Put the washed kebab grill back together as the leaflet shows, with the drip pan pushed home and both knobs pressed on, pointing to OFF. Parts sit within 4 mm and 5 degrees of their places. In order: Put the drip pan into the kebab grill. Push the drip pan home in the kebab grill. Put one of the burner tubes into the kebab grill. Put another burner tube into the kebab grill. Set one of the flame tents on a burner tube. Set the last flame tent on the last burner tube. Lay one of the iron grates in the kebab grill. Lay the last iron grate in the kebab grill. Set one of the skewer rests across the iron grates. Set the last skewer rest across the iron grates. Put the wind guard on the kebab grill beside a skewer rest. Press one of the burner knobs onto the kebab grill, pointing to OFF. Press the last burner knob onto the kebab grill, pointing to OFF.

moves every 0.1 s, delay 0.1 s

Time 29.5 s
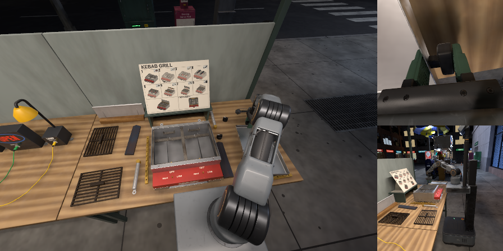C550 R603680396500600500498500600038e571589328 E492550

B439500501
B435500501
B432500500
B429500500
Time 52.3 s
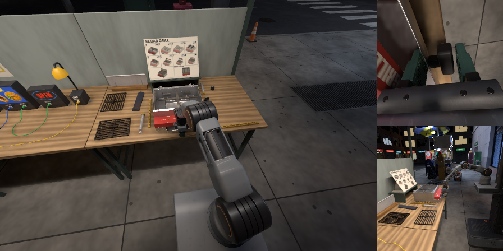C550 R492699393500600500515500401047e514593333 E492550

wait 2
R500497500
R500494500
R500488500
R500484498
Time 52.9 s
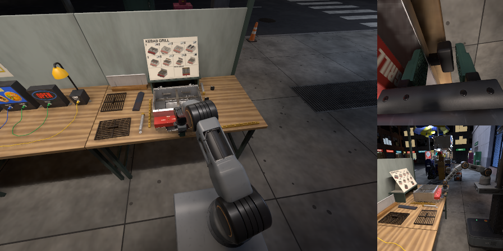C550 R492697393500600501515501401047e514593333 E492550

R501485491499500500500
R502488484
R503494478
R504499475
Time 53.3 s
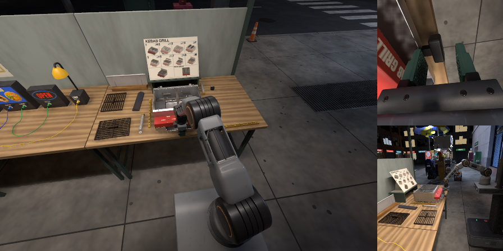C550 R492691388500600500515500401047e515586330 E492550

R504504475
R503507478
R501512487
R500516496
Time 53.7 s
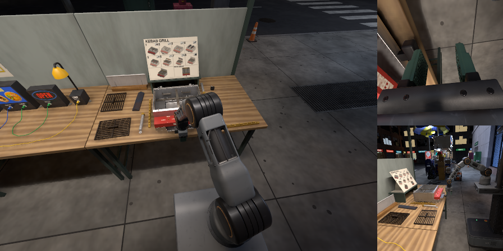C550 R494693379500600500515500401047e515580327 E492550

R500514500
R500508500
R500504500
hold
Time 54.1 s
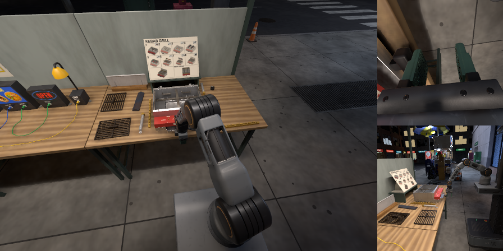C550 R494698378500600500515500401047e514583328 E492550

hold
hold
hold
R500499502
R500499504
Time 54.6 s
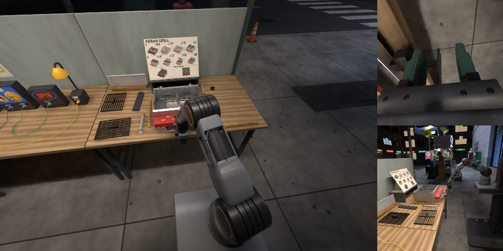C550 R494699378500600500515500401047e514583328 E492550

R499500506
R499500506
R499500506
R499500506
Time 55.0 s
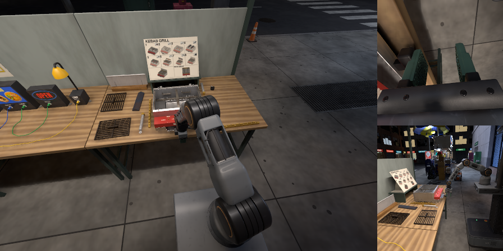C550 R493698381500600500515500401047e514585329 E492550

R499500506
R499500506
R499500506
R499500507
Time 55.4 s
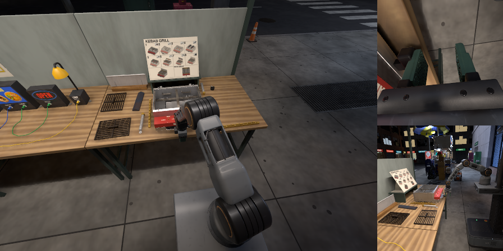C550 R493698383500600500515500401047e514586330 E492550

R499500506
R500500506
R500500506
R499500506
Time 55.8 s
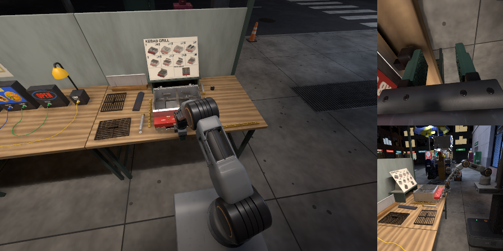C550 R492698386500600500515500401047e514588331 E492550

R499500506
R499500506
R499500506
R499500506
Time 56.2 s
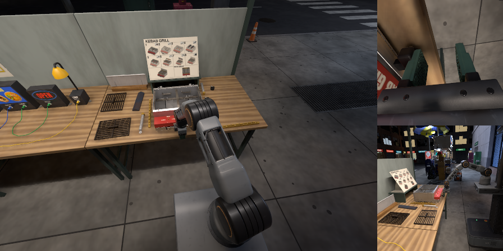C550 R492698388500600500515500401047e514590331 E492550

R500500506
R499500507
R500500501500500500500
hold
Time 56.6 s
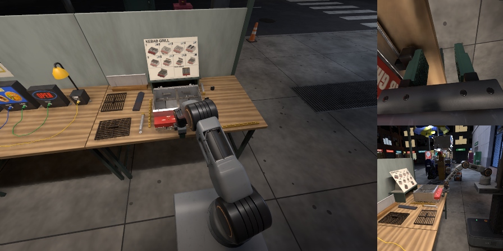C550 R492698390500600499515499401044e514591332 E492550

hold
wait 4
R501500502501501500500
R501500503
R500500504501500500500
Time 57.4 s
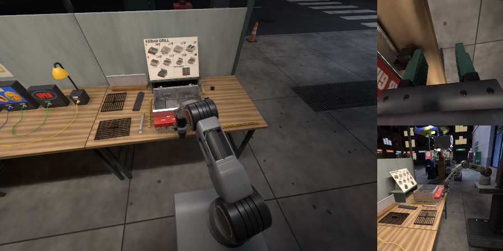C550 R492698389500600499515499401046e514590332 E492550

R500500505
hold
R500499505
R500499506
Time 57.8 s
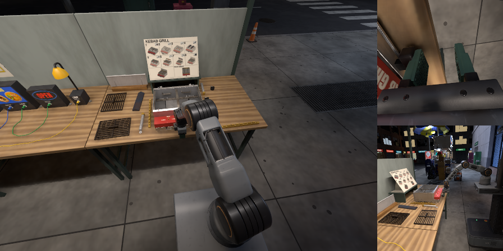C550 R492698390500600499515499401045e514591332 E492550

R500499507
R500499507502501500500
R499499508
R500499509
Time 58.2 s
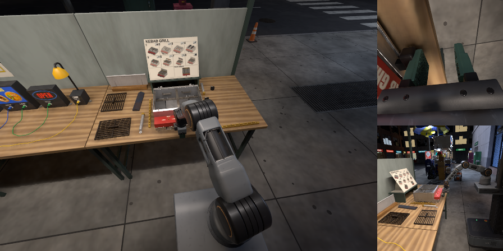C550 R492698390500600499515499401043e514591332 E492550

R500499509
R500501501500500500500
hold
R500501502
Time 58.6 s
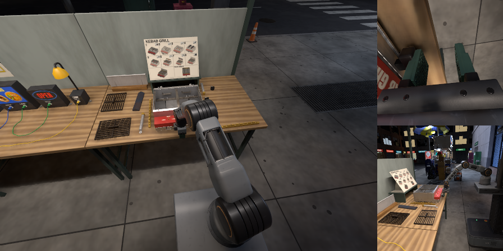C550 R491698389500600499515499401045e514591332 E492550

hold
hold
hold
R501499499501500500497
R503495494501501500500
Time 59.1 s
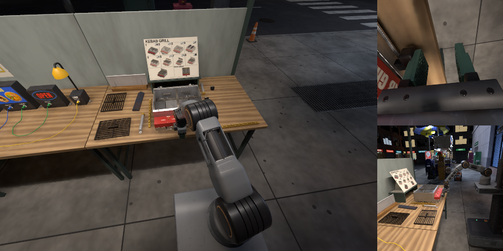C550 R492698389500600499515499401046e514591332 E492550

R506487488500503500500
R510479483500505500500
R515470486501509500500
R520465491500512500500
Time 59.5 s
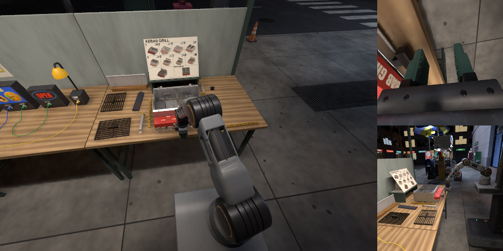C550 R495692384500600500509500400042e515583329 E492550

R524464494499515500500
R526466496499516500500
R526471499499517500500
R525477501498517500500
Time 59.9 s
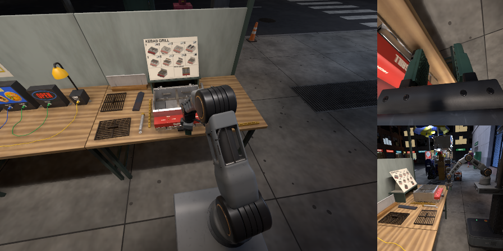C550 R505677382500600500487500401042e522570323 E492550

R524483502498517500500
R524487503498517500500
R523490503498516501500
R522492504498516501500
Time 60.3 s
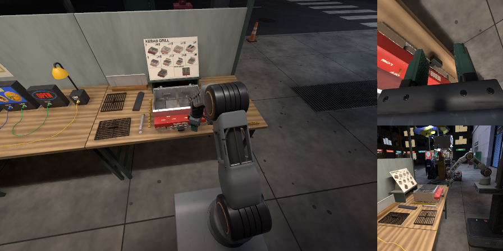C550 R515670383499600498463497407042e528566320 E492550

R522492506497517501500
R522494506497517501500
R522496506498516501500
R522497505498516501500
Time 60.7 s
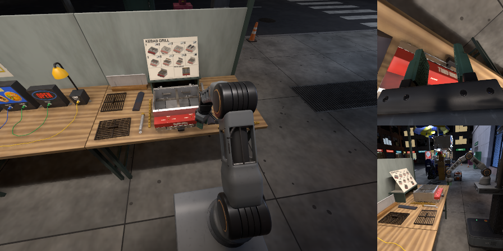C550 R525667385496600494441493419042e533565321 E492550

R523497505498516502500
R523497506498517502500
R523497507498517502500
R522498506498516502500
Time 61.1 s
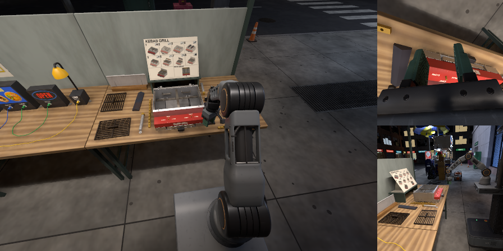C550 R534666387492599493423489437042e539566322 E492550

R522498507499516502500
R522497507499517502500
R523497506499517502500
R523497505499516502500
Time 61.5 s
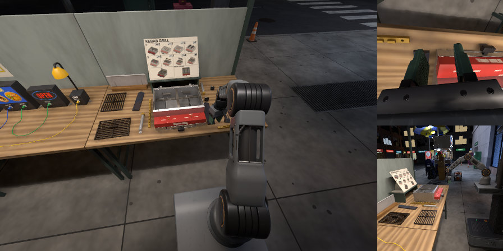C550 R543665390487599494412486455042e544568323 E492550

R523496506499516503500
R523496506499516503500
R521496505500515502500
R517497504500513502500
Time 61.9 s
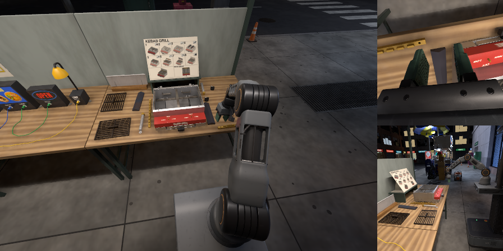C550 R554663393481598496404481480042e550569324 E492550

R512498503500509501500
R508500503500505501500
R503500502500502500500
R501500500
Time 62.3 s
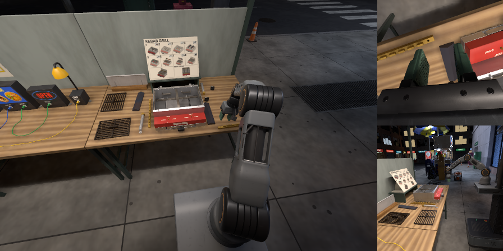C550 R558662394479598499403479492042e553570324 E492550

R500500500500500500500
R500500500
hold
B505500500
B513500500
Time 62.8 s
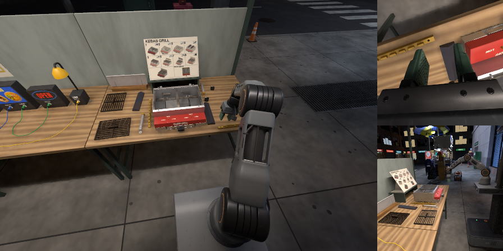C550 R559662394479598499402479492042e554570324 E492550

B523500500
B531500501
B540500501
B548500501
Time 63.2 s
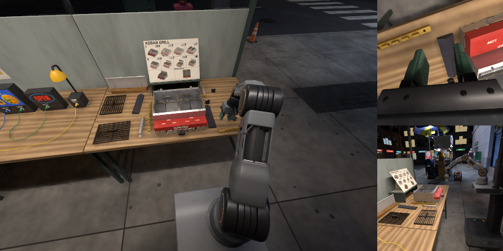C550 R558662394479598499403479492042e554570322 E492550

B554500500
R500500500 B561500500
B566500500
B568500501
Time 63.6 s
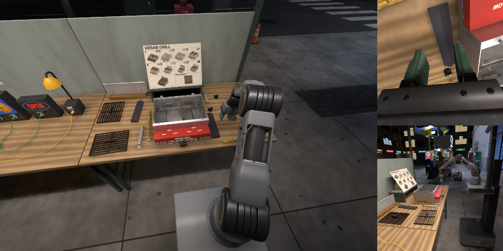C550 R558662394479598499402479492042e554570320 E492550

B570500501
B570500501
B570500501
B569500501
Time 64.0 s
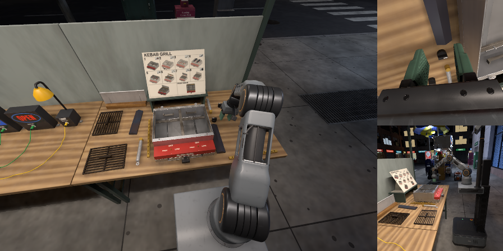C550 R558662394479598499402479492042e554570324 E492550

B565500500
B560500500
B554500500
B548500501
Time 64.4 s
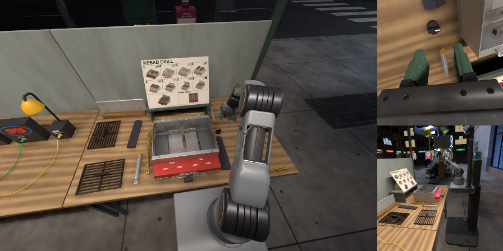C550 R558662394479598498402479492042e554570324 E492550

B540500500
B532500500
B523500500
B513500500
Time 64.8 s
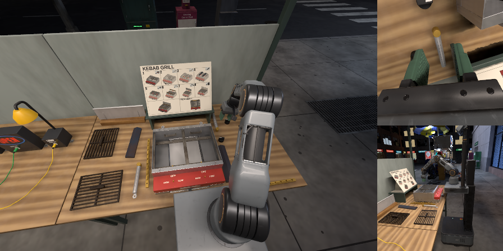C550 R559662394479598498402479492042e554570322 E492550

hold
hold
hold
hold
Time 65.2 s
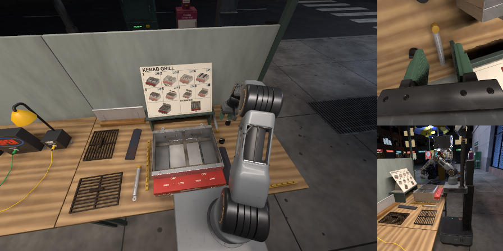C550 R558662394479598498402479492042e554570324 E492550

hold
hold
hold
hold
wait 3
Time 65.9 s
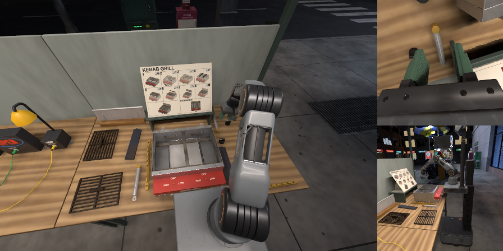C550 R558662394479598498402479492042e554570324 E492550

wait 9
R500503501500500500492
R500507503
R500514506
R500521509
R500526512
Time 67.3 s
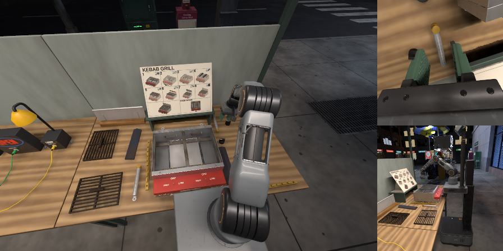C550 R559665395479598498403479492034e554572326 E492550

R500529514
R499531514
R498530512
R497529510
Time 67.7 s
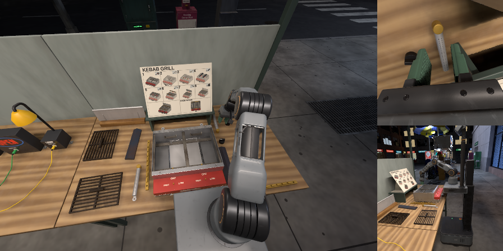C550 R558678401479598498403479492034e554583332 E492550

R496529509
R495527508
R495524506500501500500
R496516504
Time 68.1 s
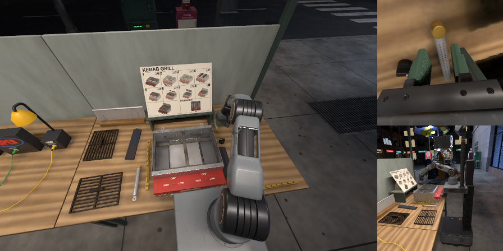C550 R557690405479598498403479492034e554594336 E492550

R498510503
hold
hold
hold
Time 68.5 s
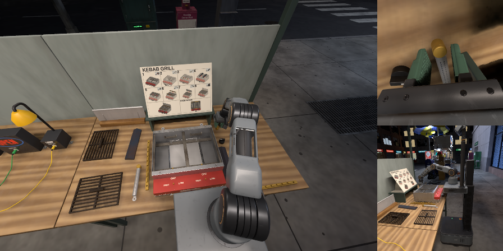C550 R556695406479598498402479493034e554598338 E492550

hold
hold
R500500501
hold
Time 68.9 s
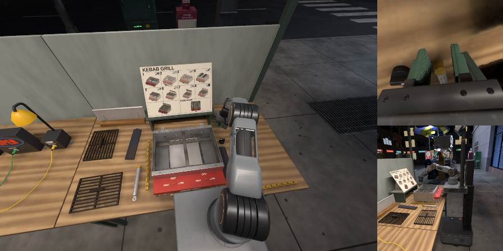C550 R556695406479598498402479493034e554598338 E492550

hold
hold
R500500503501500500500
R501500507502500500500
R502499514504500499500
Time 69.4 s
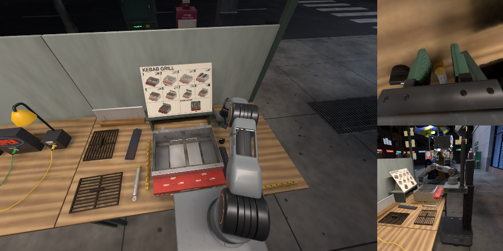C550 R556695407479598499403479492034e554599338 E492550

R503499523505500498500
R502499532506501498500
R502500539505503497500
R500504504499500500500 B500500500
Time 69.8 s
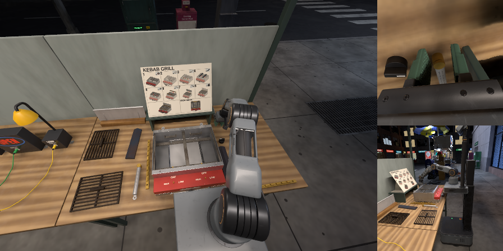C550 R556695414481598511403483482034e554600341 E492550

R499505501495502501500 B500500500
B500500500
R499505500493504501500
hold
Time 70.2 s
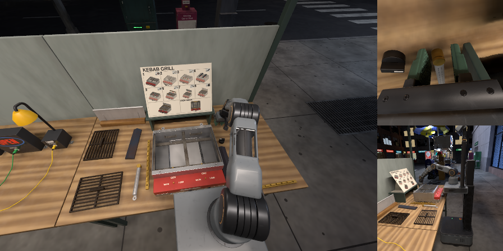C550 R557695414481597516404485479034e554598339 E492550

R499504497
R501499497493504500500
R503498498495504501500
R505499498496505502500
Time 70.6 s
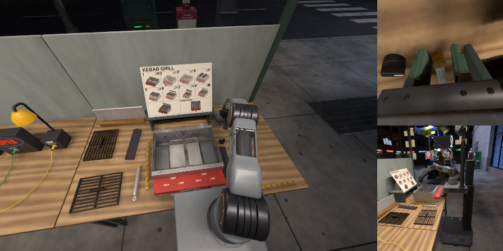C550 R557696412481598510403482482034e554599338 E492550

R505498498497505502500
R505498498498504502500
R504500502499503501500
R503500504499502501500
